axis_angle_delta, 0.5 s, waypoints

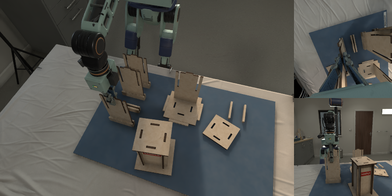R 698 117 210, 0 0 -100, -100 -2 0, 5. Base. Camera 1000 425 838, -47 -25 -85, -35 93 -8

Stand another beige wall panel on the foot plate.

position: -0.1 0.3 4.3; gripper: 0.0
base: 0.0 0.0 0.0
